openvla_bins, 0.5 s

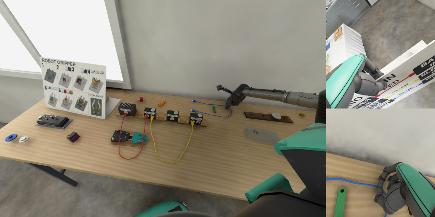R 429 -7 779, -3 72 69, 58 -55 60, 0, tips 19 40 107, 22 52 108, 7 43 65, -10 41 58, -21 40 52. L -608 273 -90, 12 72 68, 99 -3 -15, 0, tips 15 -37 125, 22 -50 125, 4 -51 124, -13 -50 122, -27 -53 109. Base. Camera 532, 3 -72 -69

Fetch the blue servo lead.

122 101 103 131 128 128 0 128 128 128 128 128 128 128 129 128 128 129 127 128 129 127 128 128 128 128 128 128 0 128 128 128 128 128 128 128 128 128 128 128 128 128 128 128 128 128 128
